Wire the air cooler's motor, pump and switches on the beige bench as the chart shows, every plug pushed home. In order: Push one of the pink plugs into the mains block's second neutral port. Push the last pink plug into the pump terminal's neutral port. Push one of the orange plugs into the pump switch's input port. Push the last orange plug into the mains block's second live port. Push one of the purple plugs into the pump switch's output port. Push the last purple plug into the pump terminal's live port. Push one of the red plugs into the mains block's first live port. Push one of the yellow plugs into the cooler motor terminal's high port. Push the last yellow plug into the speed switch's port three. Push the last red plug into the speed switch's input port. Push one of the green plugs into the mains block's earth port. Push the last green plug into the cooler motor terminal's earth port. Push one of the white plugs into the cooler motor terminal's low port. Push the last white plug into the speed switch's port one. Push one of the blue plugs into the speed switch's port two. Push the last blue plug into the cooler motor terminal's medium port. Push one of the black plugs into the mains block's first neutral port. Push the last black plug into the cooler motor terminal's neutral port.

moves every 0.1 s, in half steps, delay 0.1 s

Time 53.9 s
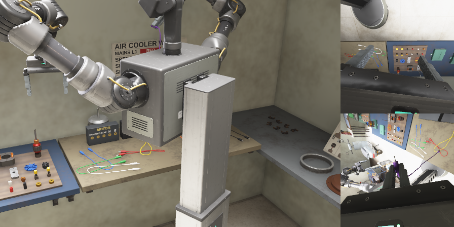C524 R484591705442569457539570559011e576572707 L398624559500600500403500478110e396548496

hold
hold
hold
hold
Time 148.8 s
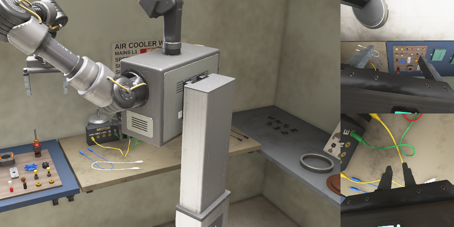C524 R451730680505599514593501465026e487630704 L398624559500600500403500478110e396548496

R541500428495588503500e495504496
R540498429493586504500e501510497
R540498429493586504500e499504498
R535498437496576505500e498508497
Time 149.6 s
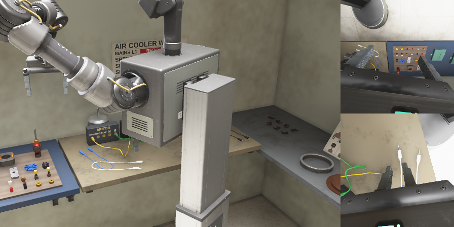C524 R466729656507600501518500402026e486633703 L398624559500600500403500478110e396548496

hold
hold
hold
R503512498500502500500
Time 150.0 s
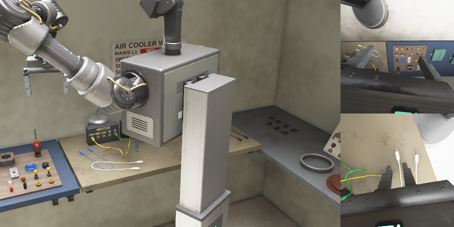C524 R466729655507600501516500401026e487633703 L398624559500600500403500478110e396548496

R506528498500504500500
R512548500500504500500
R514562500500504500500
R512566500
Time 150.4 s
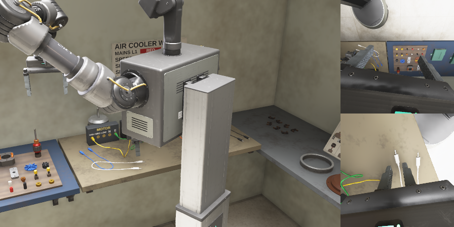C524 R468738655507600501513500401026e489640702 L398624559500600500403500478110e396548496

R504558500
R500538500e502520492
R500518500500500500482
R498506501
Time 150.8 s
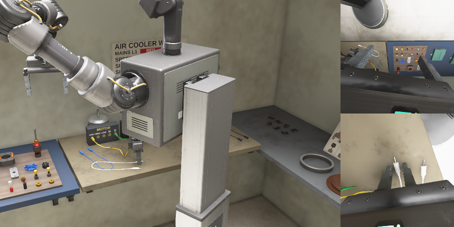C524 R469747655507600501512500401022e490646700 L398624559500600500403500478110e396548496

hold
hold
R500498500
R500492500500500500496
R498478501
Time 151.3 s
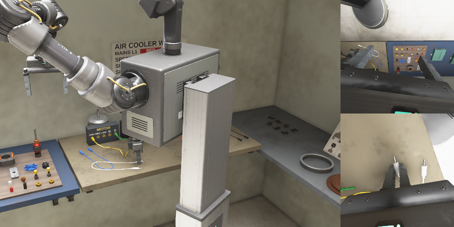C524 R469747655507600501512500401011e490646700 L398624559500600500403500478110e396548496

R497452502500498500500
R491428508502492499500
R475424521501474494500
R456438535502454492500
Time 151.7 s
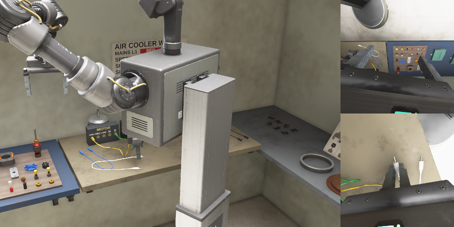C524 R467736657507600501517500401011e487637702 L398624559500600500403500478110e396548496

R441462548504432488500e448442479
R432484553507416486500
R430496557512406485500
R433500555514404489500
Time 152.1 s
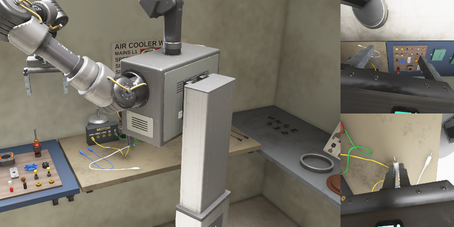C524 R455729666513599510564499423011e476627696 L398624559500600500403500478110e396548496

R433498555516404492500
R430498557517402494500e460472464
R428502558518404498500e476484477
R425508558517406501500e503510501
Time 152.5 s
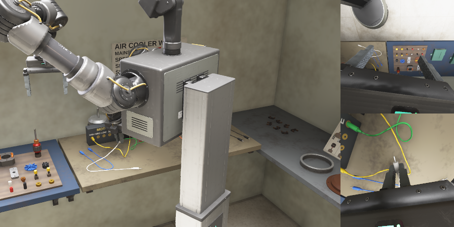C524 R440729678506596529598499482011e469623689 L398624559500600500402500478110e396548496

R437516553516414502500e521526517
R449518547514426503500e531530525
R467514533510450505500e527520523
R484510515505474504500
